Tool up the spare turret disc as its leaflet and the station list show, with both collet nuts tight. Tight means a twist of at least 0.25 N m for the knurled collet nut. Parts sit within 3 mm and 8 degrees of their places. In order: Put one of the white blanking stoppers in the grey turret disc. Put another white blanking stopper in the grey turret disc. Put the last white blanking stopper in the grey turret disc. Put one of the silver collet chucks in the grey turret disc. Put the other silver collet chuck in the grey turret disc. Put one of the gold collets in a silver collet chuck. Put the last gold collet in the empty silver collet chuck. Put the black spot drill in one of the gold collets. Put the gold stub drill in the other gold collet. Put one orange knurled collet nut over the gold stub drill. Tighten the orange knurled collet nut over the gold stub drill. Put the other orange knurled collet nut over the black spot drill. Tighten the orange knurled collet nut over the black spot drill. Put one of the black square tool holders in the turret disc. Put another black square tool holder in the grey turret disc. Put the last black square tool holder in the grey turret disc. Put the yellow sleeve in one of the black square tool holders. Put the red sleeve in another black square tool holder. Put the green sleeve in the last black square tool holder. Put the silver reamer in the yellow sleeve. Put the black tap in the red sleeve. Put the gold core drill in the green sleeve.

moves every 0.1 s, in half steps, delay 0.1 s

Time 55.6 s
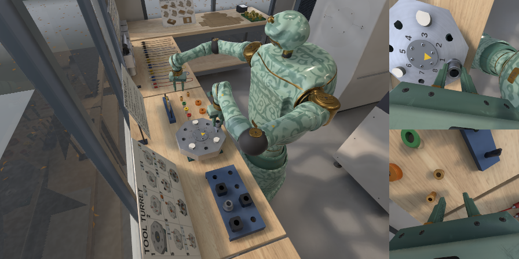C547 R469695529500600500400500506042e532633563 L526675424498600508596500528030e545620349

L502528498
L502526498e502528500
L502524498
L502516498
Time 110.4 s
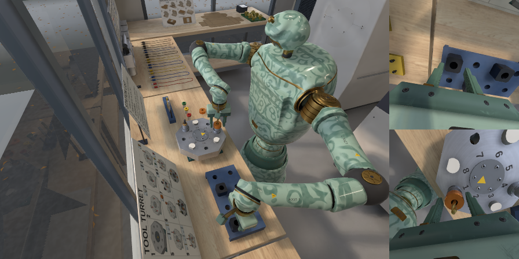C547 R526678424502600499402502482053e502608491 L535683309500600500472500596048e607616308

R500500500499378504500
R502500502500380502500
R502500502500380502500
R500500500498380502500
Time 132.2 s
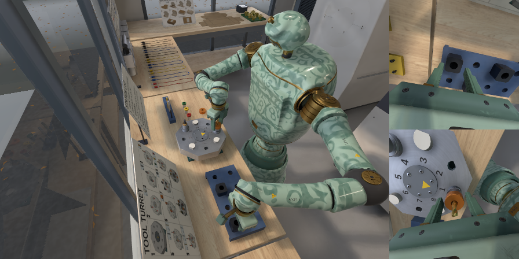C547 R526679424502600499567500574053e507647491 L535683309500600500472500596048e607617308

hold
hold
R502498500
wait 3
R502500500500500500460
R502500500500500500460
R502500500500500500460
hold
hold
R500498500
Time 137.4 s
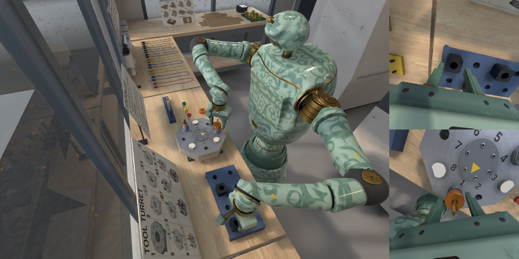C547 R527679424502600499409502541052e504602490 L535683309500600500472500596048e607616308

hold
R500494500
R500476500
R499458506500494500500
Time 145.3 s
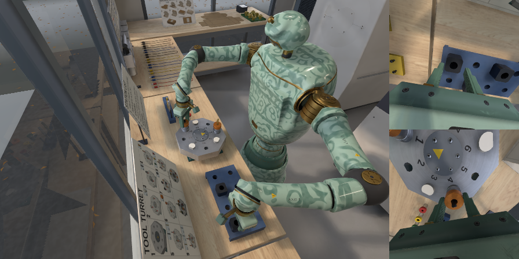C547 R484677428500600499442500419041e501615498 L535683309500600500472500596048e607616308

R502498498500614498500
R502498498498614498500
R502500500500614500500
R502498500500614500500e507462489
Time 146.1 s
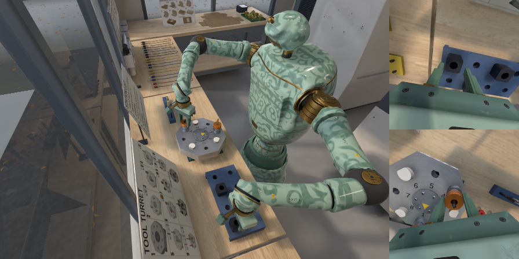C547 R484677427500600500426500568040e503601494 L535683309500600500472500596048e607616308

R504498499498614498500e509472488
R504498499498614498500e503490495
R504498499498614498500e500498498
R504498499498606498500e498506502
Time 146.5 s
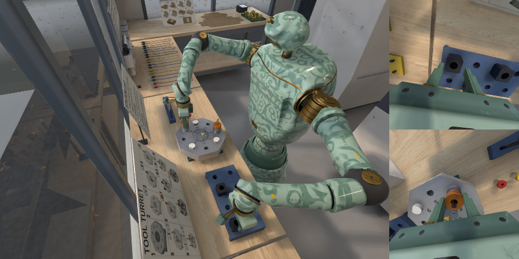C547 R484678428500600500502500600040e505596492 L535683309500600500472500596048e607617308

R504498499498568498500
hold
hold
hold
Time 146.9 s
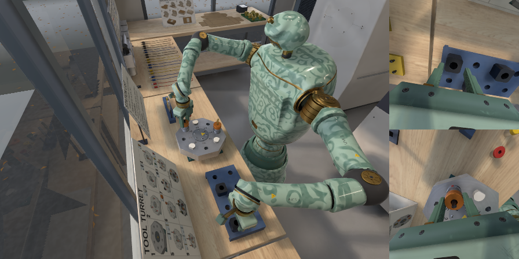C547 R484678428501600500551500586040e505596492 L535683309500600500472500596048e607617308

R502500498498500500513
hold
hold
R502498500500498500500
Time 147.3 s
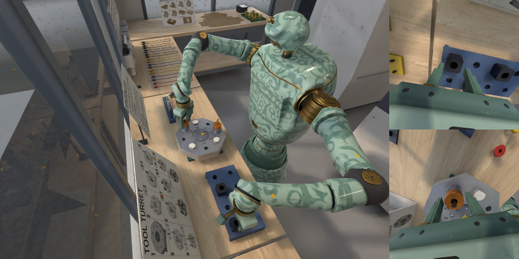C547 R484678427501600500552500586053e505596492 L535683309500600500472500596048e607617308

R500498500500472500500
R500498500500424500500
R500500502500392500500
R500500502500382502500
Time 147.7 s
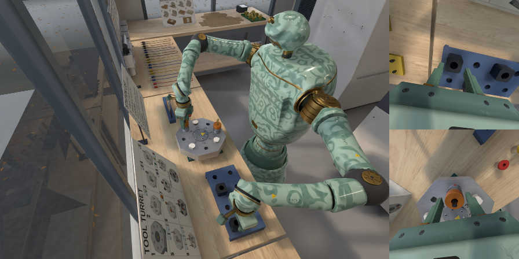C547 R484678427501600500518500598053e504598493 L535683309500600500472500596048e607617308

R500500500500378502500
R502500500500378502500
R500500500500380500500
R500498500502380500500
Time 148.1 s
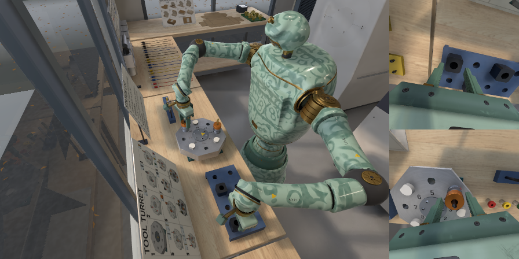C547 R484678427501600499435501576053e502607496 L535683309500600500472500596048e607617308

R502498500502380502500
R502500500500378502500
R502500500500378502500
R502500500500380502500
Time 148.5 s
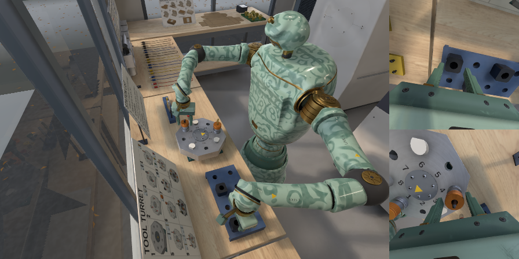C547 R484678427501600500400501496053e501614498 L535683309500600500472500596048e607617308

R502500500500380500500
R502500500502380500500
R502500500500380502500
R502498502500380502500
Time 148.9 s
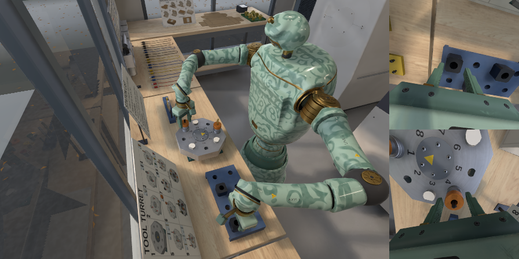C547 R484678427501600500441500420053e501622498 L535683309500600500472500596048e607617308

R502498502500380502500
R502500500500378502500
R500500500500378502500
R500500502502378502500
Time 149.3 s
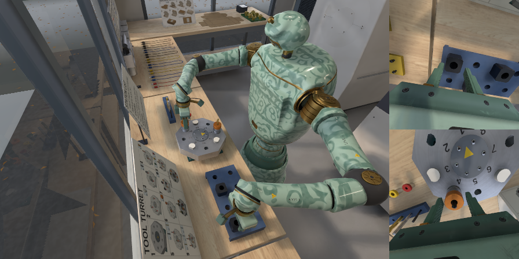C547 R484678427501600499526499403053e501629498 L535683309500600500472500596048e607617308

R500500502502380502500
R500500502500380500500
R500500502500380500500
R502500500500380502500
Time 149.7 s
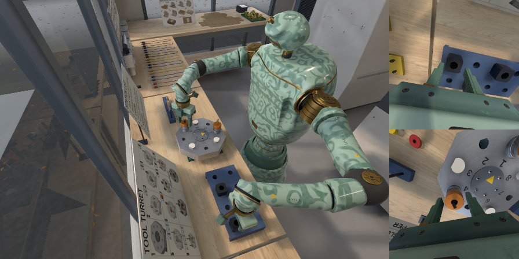C547 R484678428501600499591499460053e503635497 L535683309500600500472500596048e607617308

R502498500500406502500
R500498500500454500500
R500500500500488500500
hold
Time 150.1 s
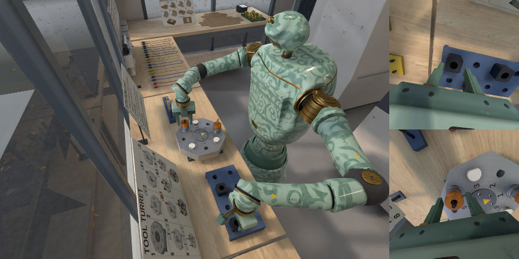C547 R484678428501600499599499513053e504639496 L535683309500600500472500596048e607617308

hold
R502498502500500500460
R500498502500500500460
R500498500500500500460
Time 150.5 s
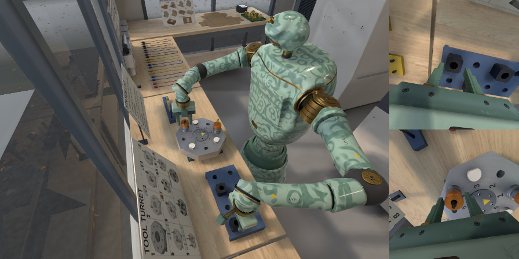C547 R484678428501600499599499513041e504640496 L535683309500600500472500596048e607617308

R500500500500500500490
R502500500500528500490
R502500498500576500490
R500500498500608500500
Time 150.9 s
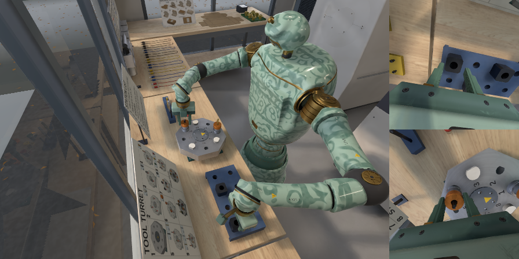C547 R484678428501600499600499498041e504639496 L535683309500600500472500596048e607617308

R500500498500618498500
R500500498500620498500
R500500500500622498500
R500500500498622500500
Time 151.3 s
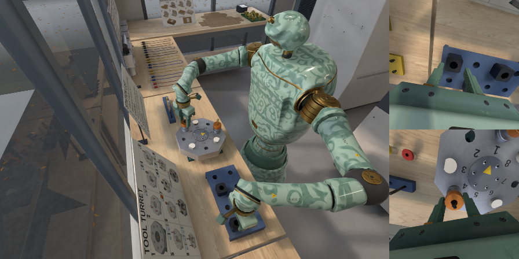C547 R484678428500600500562500422041e502632497 L535683309500600500472500596048e607617308

R500500500498622500500
R500500500498620498500
R500498500498620498500
R500498500498622500500
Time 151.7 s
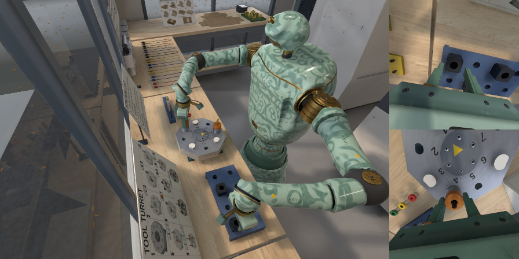C547 R484678427501600500478500402042e501625498 L535683309500600500472500596048e607617308

R500498500500622500500
R500498500500620500500
R500498502498620500500
R500498502498622500500
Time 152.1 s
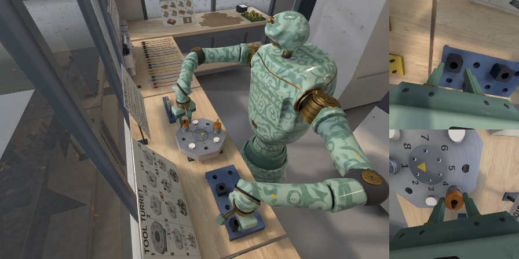C547 R484678427500600500410500456041e501618498 L535683309500600500472500596048e607617308

R502500502500620498500
R502500502500620498500
R502500502500620498500
R504498501500622498500
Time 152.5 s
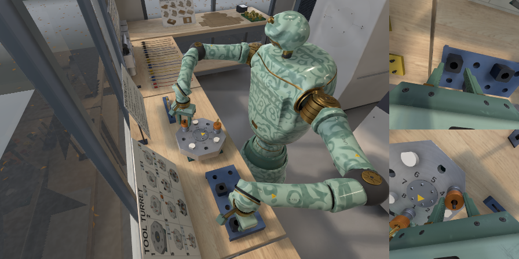C547 R484678427500600500410500543041e501611497 L535683309500600500472500596048e607617308

R504498501500622498500
R504498501498620498500
R504500501498620498500
R504500501498620498500
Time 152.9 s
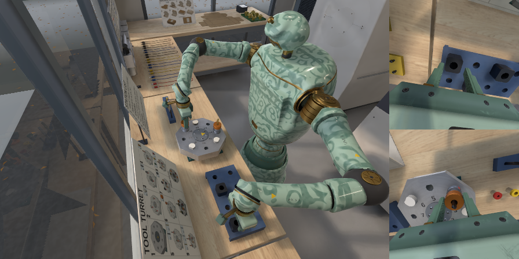C547 R484678427500600500477500597041e502604495 L535683309500600500472500596048e607617308

R504500499498620498500
R504498499498594498500
R504498499498548500500
R504498499500512500500
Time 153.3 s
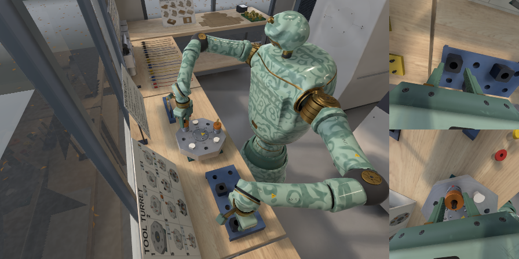C547 R484678428501600500550500587041e504598493 L535683309500600500472500596048e607617308

hold
hold
R504498499500498500512
hold
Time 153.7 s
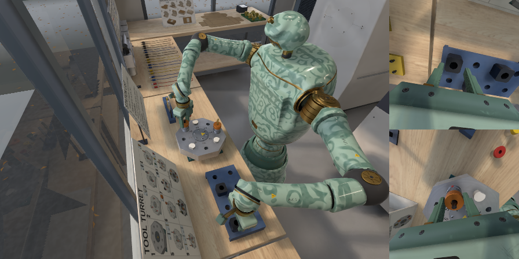C547 R484678428500600500552500586042e504597493 L535683309500600500472500596048e607617308

hold
hold
R500500500500472500500
R498500500500426500500e496516509
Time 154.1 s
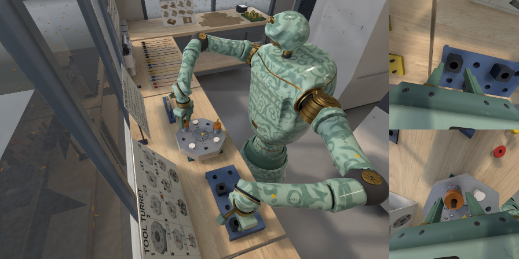C547 R484678427500600500549500587053e504597492 L535683309500600500472500596048e607617308

R498500500500392500500
R500498500500380500500
R500500500500380502500
R500500500500380502500
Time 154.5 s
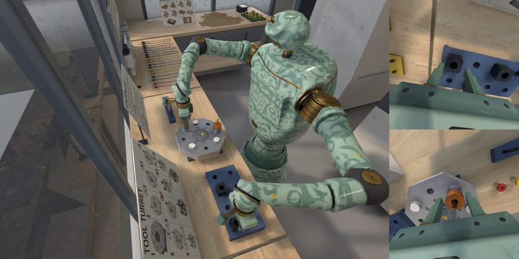C547 R484678427501600500473500596053e503603494 L535683309500600500472500596048e607616308

R502500500500380502500
R502498500500380500500
R502498500502380500500
R502500500502378502500
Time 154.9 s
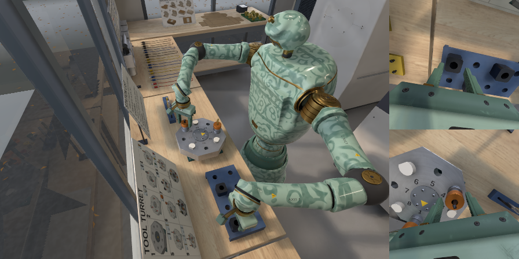C547 R484678427501600500408501540053e501611497 L535683309500600500472500596048e607616308

R502500500500378502500
R502500500500380502500
R502500500500380502500
R502500500500380502500
